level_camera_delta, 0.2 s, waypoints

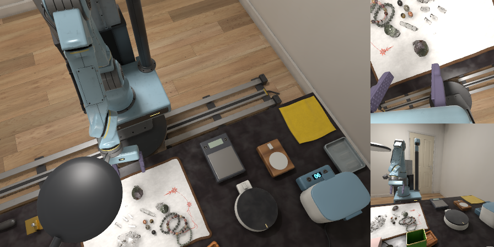R -216 854 221, 11 84 -53, -98 0 -20, 72. Camera 970, 0 91 42, 100 0 0

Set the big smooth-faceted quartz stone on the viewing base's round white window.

R501507497499496500500
